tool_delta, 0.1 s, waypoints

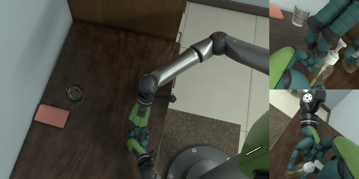R 57 1211 363, 0 100 1, -31 1 -95, 61, tips 15 8 125, 23 85 126, 6 85 125, -10 40 68, -21 39 60. L 59 1289 358, 35 48 81, 92 0 -40, 28, tips 18 -25 124, 24 -68 125, 7 -68 124, -10 -43 56, -22 -42 51. Camera 1338, 2 92 40, 100 -2 0

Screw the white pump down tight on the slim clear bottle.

R499498502501500418500t500500500i500500500m500500500r500500498l500501499 L498501501500500499486t502465486i497519494m499518493r500500501l500500500
